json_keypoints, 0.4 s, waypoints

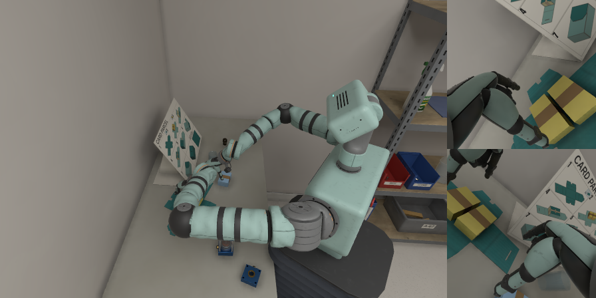R 531 4 102, 0 0 -100, 96 27 0, 60, tips 13 -10 103, 13 89 104, 5 37 65. L 543 169 95, 0 1 -100, -96 -27 -1, 61, tips 13 10 103, 13 -89 104, 5 -37 63. Base. Camera -22 689 958, 46 -64 -62, -80 -60 3
{"right": {"points": [530.6, 4.5, 222.1, 492.5, -6.6, 101.9, 569.9, 15.5, 102.3], "thumb": [13.1, -10.2, 103.3], "index": [13.3, 89.0, 103.5], "middle": [5.1, 36.7, 64.9]}, "left": {"points": [542.8, 167.7, 215.1, 504.4, 157.7, 94.9, 582.1, 179.8, 95.4], "thumb": [12.8, 10.5, 103.1], "index": [13.1, -88.9, 103.9], "middle": [4.7, -36.9, 63.0]}, "base": [0.0, 0.0, 0.000]}

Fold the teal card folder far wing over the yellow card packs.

{"right": {"points": [530.7, 4.5, 222.0, 496.5, -5.5, 101.9, 566.1, 14.4, 102.2], "thumb": [13.1, -2.2, 104.3], "index": [13.3, 81.0, 103.5], "middle": [5.3, 36.6, 62.6]}, "left": {"points": [553.6, 170.7, 216.4, 517.0, 161.0, 96.9, 587.0, 180.9, 96.0], "thumb": [12.8, 2.5, 104.1], "index": [13.1, -80.8, 104.9], "middle": [5.2, -36.7, 63.7]}}
